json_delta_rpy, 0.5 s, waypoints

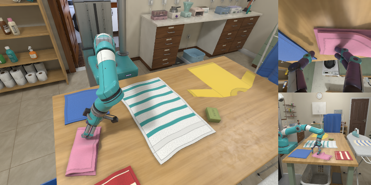R 542 -220 26, -21 -45 -87, 95 -32 -6, 48, tips 0 -32 122, 10 30 123, -10 31 123. Camera 937 -197 542, -66 35 -67, 43 90 5

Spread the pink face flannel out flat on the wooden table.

{"arm": {"position": {"x": 4.7, "y": -91.8, "z": -0.8}, "rotation": {"roll": 0.4, "pitch": 0.9, "yaw": 34.6}, "grip": 0.47, "thumb": {"thumb_x": 0.0, "thumb_y": 0.4, "thumb_z": -0.1}, "index": {"index_x": 0.0, "index_y": 2.5, "index_z": 0.9}, "middle": {"middle_x": 0.0, "middle_y": 0.3, "middle_z": 0.0}}}
